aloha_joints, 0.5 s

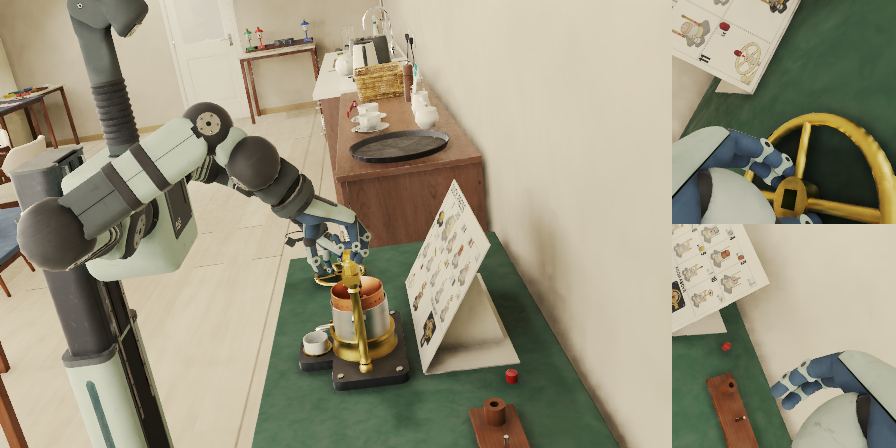R joints 158 75 49 106 72 -19 -80, 452 -366 383, 0 0 -100, 91 42 0, 46, tips 12 10 104, 20 68 106, 5 69 105, -9 34 55. L joints 163 107 -10 100 31 6 -118, 396 396 14, 0 0 -100, -91 41 0, 25, tips 13 -20 104, 20 -58 105, 6 -58 105, -8 -34 51. Torso joints 727. Base. Camera 517 -1233 759, -6 94 -34, 99 1 -15
[2.845, 1.875, -0.170, 1.751, 0.539, 0.104, -2.061, 0.31, 0.013, -0.020, 0.104, 0.020, -0.058, 0.105, 0.006, -0.058, 0.105, -0.008, -0.034, 0.051, 2.764, 1.301, 0.848, 1.842, 1.257, -0.329, -1.404, 0.57, 0.012, 0.010, 0.104, 0.020, 0.068, 0.106, 0.005, 0.069, 0.105, -0.009, 0.034, 0.055, 0.727, 0.000, 0.000, 0.000]

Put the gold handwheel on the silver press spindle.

[2.765, 1.788, -0.098, 1.819, 0.523, 0.094, -1.974, 0.12, 0.013, -0.031, 0.101, 0.020, -0.054, 0.104, 0.005, -0.052, 0.103, -0.008, -0.035, 0.048, 2.765, 1.304, 0.848, 1.843, 1.259, -0.328, -1.406, 0.57, 0.012, 0.010, 0.104, 0.020, 0.068, 0.106, 0.005, 0.069, 0.106, -0.008, 0.034, 0.055, 0.727, 0.000, 0.000, 0.000]
